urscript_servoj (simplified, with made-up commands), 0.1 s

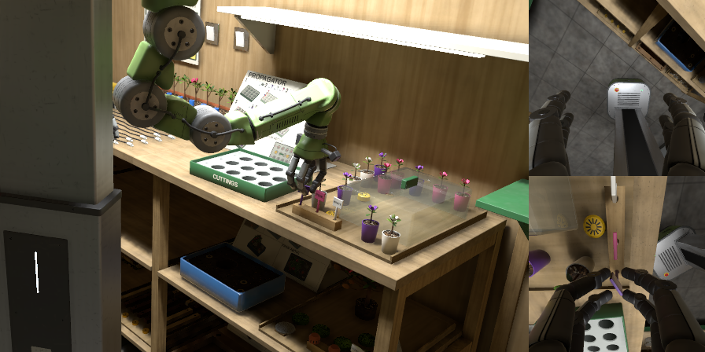R joints 57 -25 80 56 127 147 -78, 306 -497 927, 7 10 -99, -80 59 0, 14, tips 18 -16 147, 18 14 146, -18 15 147, -18 -15 146. L joints -13 -53 96 75 107 163 -150, 366 131 987, 0 0 -100, 0 -100 0, 126, tips 18 74 147, 18 -74 147, -18 -74 147, -18 74 147. Torso joints 742. Base. Camera -1182 -587 1473, 94 12 -33, 16 -98 8
right: servoj([1.0007, -0.4433, 1.3889, 0.9748, 2.2209, 2.5719, -1.3624])
right: rq_move(227)
right: set_thumb([0.018, -0.016, 0.147])
right: set_index([0.018, 0.014, 0.146])
right: set_middle([-0.018, 0.015, 0.147])
right: set_ring([-0.018, -0.015, 0.146])
left: servoj([-0.2272, -0.9313, 1.6774, 1.3106, 1.8589, 2.8479, -2.6264])
left: rq_move(0)
left: set_thumb([0.018, 0.074, 0.147])
left: set_index([0.018, -0.074, 0.147])
left: set_middle([-0.018, -0.074, 0.147])
left: set_ring([-0.018, 0.074, 0.147])
set_torso([0.742])
set_base([0.000, 0.000, 0.0000])

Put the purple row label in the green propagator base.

right: rq_move(219)
right: set_thumb([0.018, -0.017, 0.147])
right: set_index([0.018, 0.016, 0.147])
right: set_middle([-0.018, 0.017, 0.147])
right: set_ring([-0.018, -0.017, 0.147])
set_base([0.000, 0.000, 0.0001])
